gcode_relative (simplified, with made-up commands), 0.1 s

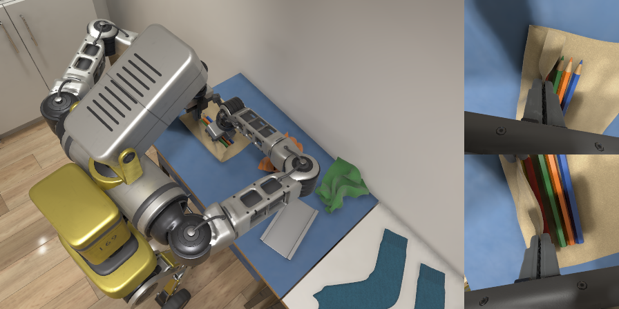R 416 31 866, 4 24 -97, 99 -14 0, 2. L 427 144 865, -1 -5 -100, 99 -14 0, 2. Base. Camera -84 -361 1789, 45 28 -85, 67 -73 11

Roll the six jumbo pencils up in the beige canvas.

T1 G91 G1 X-0.7 Y0.1 Z3.1 A0.0 B0.0 C0.0 S0.0
T2 G91 G1 X-0.7 Y0.0 Z2.4 A0.0 B0.0 C0.0 S0.3
